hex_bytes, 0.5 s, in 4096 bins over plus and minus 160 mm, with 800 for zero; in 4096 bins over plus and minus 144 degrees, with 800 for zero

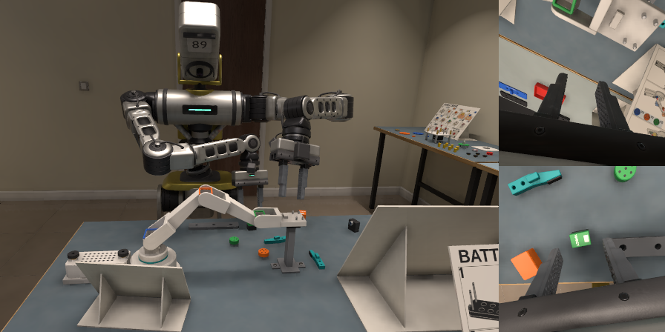R 21 440 1006, 7 97 -25, -95 0 -30, 52. L 111 281 734, -7 89 -44, 94 20 27, 37. Base. Camera 513, 1 28 96, 100 -4 0

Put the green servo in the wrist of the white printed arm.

8257E296080280380F864800800800800800800A92800800800
